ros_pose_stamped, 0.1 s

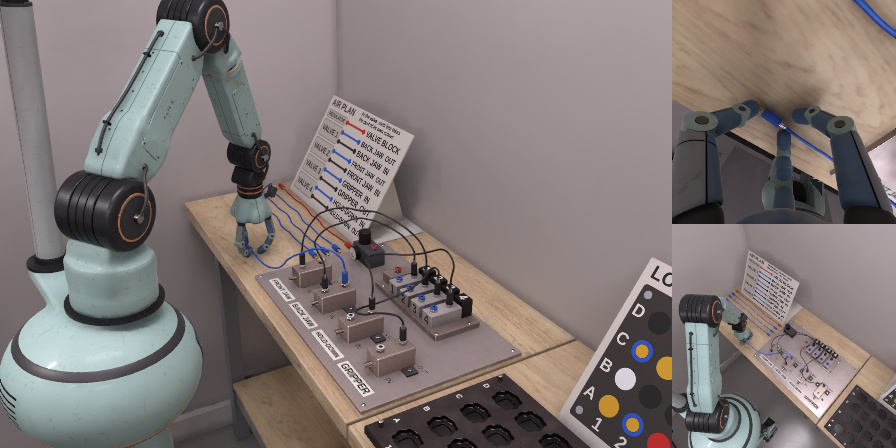R 380 246 8, 0 10 -100, -8 -99 -10, 36, tips 0 -40 146, 17 10 146, -16 9 147. Camera -279 -1015 755, 53 73 -44, 81 -59 -2
pose: {position: {x: 0.3795, y: 0.2457, z: 0.0078}, orientation: {x: -0.998, y: 0.042, z: 0.000, w: 0.049}}
gripper: {position: 0.0356}
thumb: {thumb_x: 0.0000, thumb_y: -0.0395, thumb_z: 0.1460}
index: {index_x: 0.0165, index_y: 0.0096, index_z: 0.1464}
middle: {middle_x: -0.0164, middle_y: 0.0093, middle_z: 0.1465}

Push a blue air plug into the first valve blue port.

pose: {position: {x: 0.3794, y: 0.2459, z: 0.0070}, orientation: {x: -0.998, y: 0.042, z: 0.000, w: 0.049}}
gripper: {position: 0.0345}
thumb: {thumb_x: 0.0000, thumb_y: -0.0378, thumb_z: 0.1467}
index: {index_x: 0.0155, index_y: 0.0086, index_z: 0.1474}
middle: {middle_x: -0.0161, middle_y: 0.0095, middle_z: 0.1472}
